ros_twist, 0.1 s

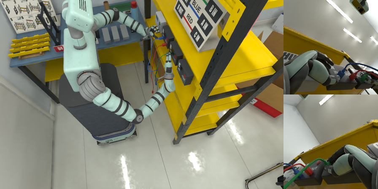R 522 -37 1063, 25 96 14, 1 -14 99, 8, tips 11 31 103, 14 52 105, 4 53 105. L 514 164 1061, 24 -97 6, 0 -7 -100, 32, tips 12 -18 104, 17 -62 105, 3 -62 106. Base. Camera 229 -717 1829, 8 50 -86, 97 -23 -5

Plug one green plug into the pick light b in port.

right_twist: {linear: {x: 0.000, y: 0.000, z: 0.000}, angular: {x: 0.00, y: 0.00, z: 0.00}}
right_gripper: {position: 0.000}
right_thumb: {thumb_x: 0.004, thumb_y: -0.009, thumb_z: -0.001}
right_index: {index_x: -0.005, index_y: 0.011, index_z: 0.011}
right_middle: {middle_x: 0.000, middle_y: 0.000, middle_z: 0.000}
left_twist: {linear: {x: -0.005, y: 0.000, z: 0.002}, angular: {x: 0.00, y: 0.00, z: 0.00}}
left_gripper: {position: 0.032}
left_thumb: {thumb_x: 0.000, thumb_y: 0.000, thumb_z: 0.000}
left_index: {index_x: 0.000, index_y: 0.000, index_z: 0.000}
left_middle: {middle_x: 0.000, middle_y: 0.000, middle_z: 0.000}
cmd_vel: {linear: {x: 0.000, y: 0.000}, angular: {z: 0.00}}
